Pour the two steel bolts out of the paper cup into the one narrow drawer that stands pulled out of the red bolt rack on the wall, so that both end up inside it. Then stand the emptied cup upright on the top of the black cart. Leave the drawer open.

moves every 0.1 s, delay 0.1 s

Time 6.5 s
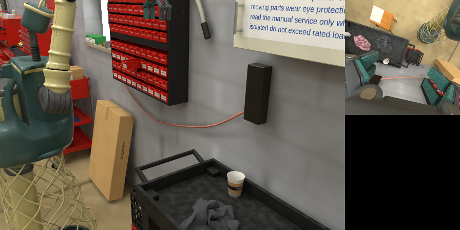C521 R483520596500600500443500582112e377490647

hold
R503504499e506502505
R509510497e517506512
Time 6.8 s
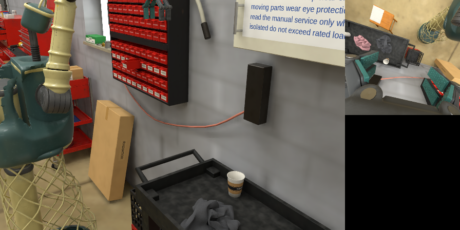C521 R483521595500600500443500582112e378490648

R516518495499500501500e528510519
R522524493498500501500e533512519
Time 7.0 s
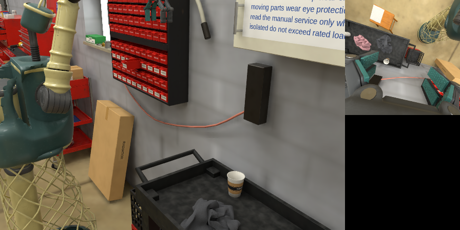C521 R486524594500600500443500582112e384492652

R526531491497500501500e531511512
R528538489496501500500e528510505
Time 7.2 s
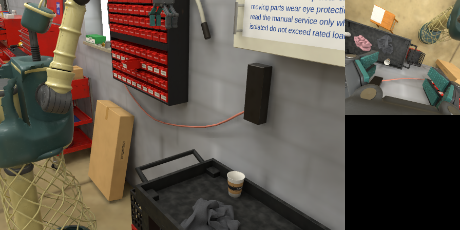C521 R492531593499600498443501582112e391495655

R528542488496501499500e525509503
R527543487495501497500e523510504
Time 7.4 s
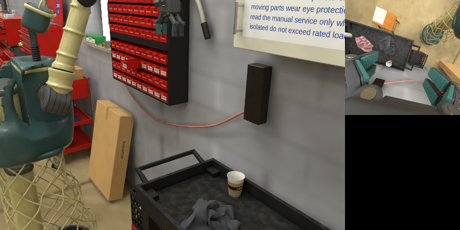C521 R498540590499600495444504583112e397497655

R527544489494501496500e521510508
R526546492494502496500e521511510
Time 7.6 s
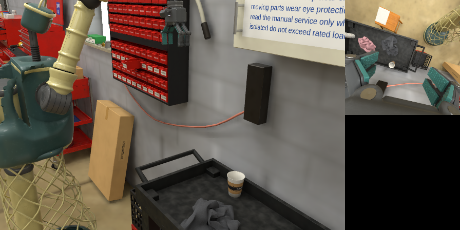C521 R505550587501600491445508583112e402499657

R526547493494502494500e520511511
R525548493494502493500e518512512
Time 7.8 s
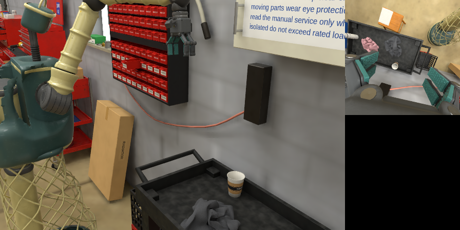C521 R511561586505599487446514583112e407502659

R523549493493501493500e517513512
R522550494493501492500e516513512
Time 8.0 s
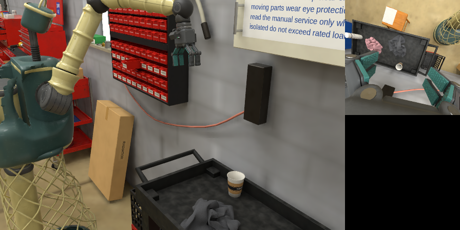C521 R516572584509598482448520583112e411505661

R521550496494501491500e515511511
R519549497495501490500e513510509
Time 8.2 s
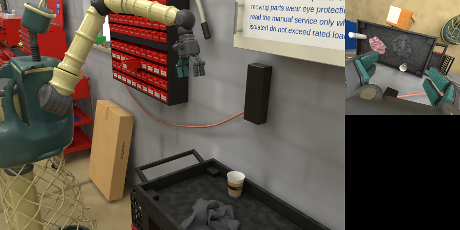C521 R521583583515596478450527583112e415507664

R517549498497500490500e511509505
R515551500498500490500e510507501
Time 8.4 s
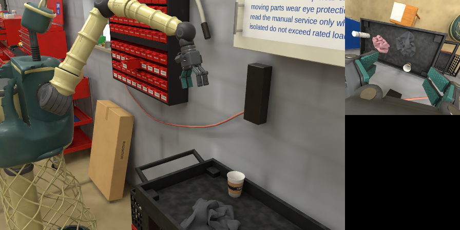C521 R524591582520595476452531582112e416509665

R514551502499499489500e509503496
R513551503499499489500
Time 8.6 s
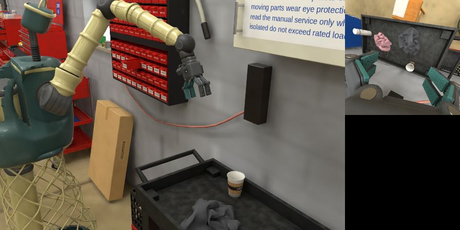C521 R528605582529592475455536582112e420511664

R512551504501499489500
R512553506503499489500
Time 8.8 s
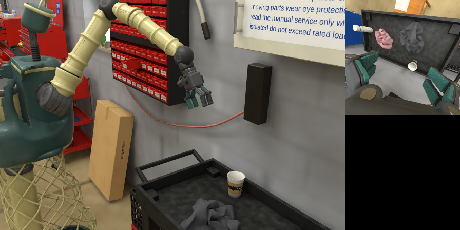C521 R531617583536590475457539581112e423511660

R512552507504499490500
R512552510505499490500
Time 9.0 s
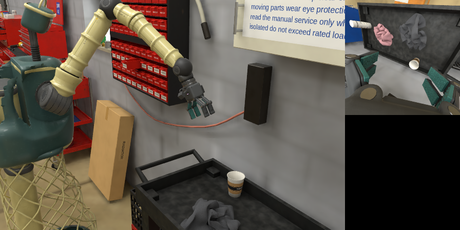C521 R534628584542588478460540582112e426510652

R513549513506500490500
R513547512507500491500
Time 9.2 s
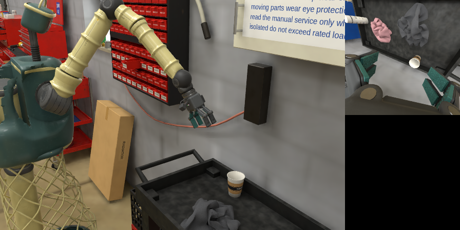C521 R537639587548586481463539584112e429510639

R514545512509501492500
R513542512510502493500
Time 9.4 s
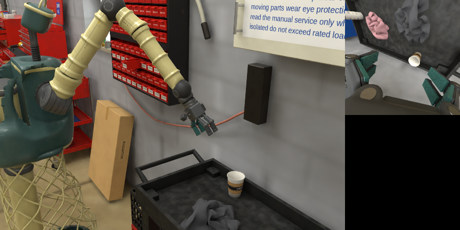C521 R540650589553584486466536587112e433511623

R512541512510502493500
R512542514510502493500e516530416
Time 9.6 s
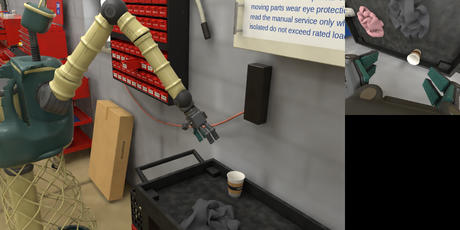C521 R542659591556582490469532590112e437516606

R514543514511502494500e519538426
R517545516513502494500e521546431
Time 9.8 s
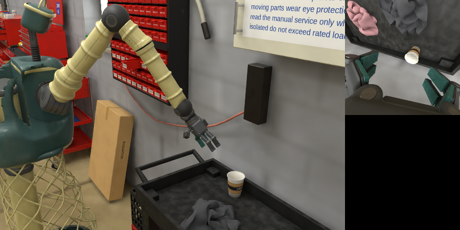C521 R545669594559581495472526592112e442524592

R520546518514502493500e522553435
R520545517514502493500e521557440
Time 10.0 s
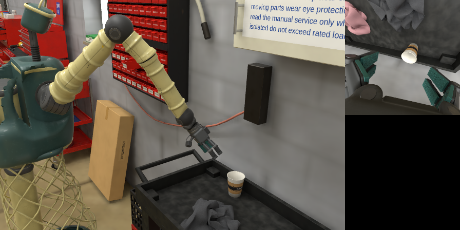C521 R548676597561579500474520594112e445529585

R520541515513501493500
R517535513511500494500
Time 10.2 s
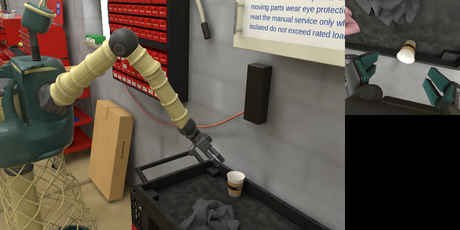C521 R554689601565575508476510597112e452547568

R514528511509500495500
R511520508507500495500
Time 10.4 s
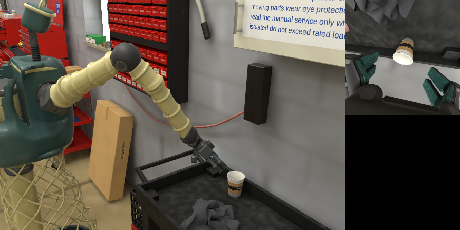C521 R557696602568573513477504597112e454558560

R508514506505500496500
R504506504
